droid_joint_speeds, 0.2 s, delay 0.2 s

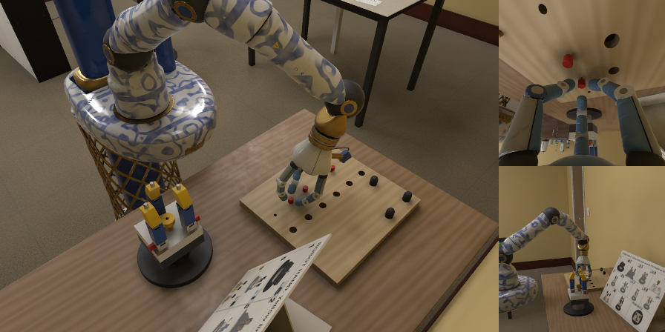R joints -2 50 30 89 -42 69 98, 512 108 52, -12 -36 -92, 67 -71 20, 24, tips 0 -21 146, 17 10 147, -17 10 147. Torso joints 571. Base. Camera 873 -322 704, -54 45 -71, 66 75 -2

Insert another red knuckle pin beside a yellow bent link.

[0.00, 0.00, 0.00, 0.02, -0.02, -0.02, -0.03, 0.83, 0.000, 0.000, 0.000, 0.000, 0.000, 0.000, 0.000, 0.000, 0.000, 0.000, 0.000, 0.000, 0.00]
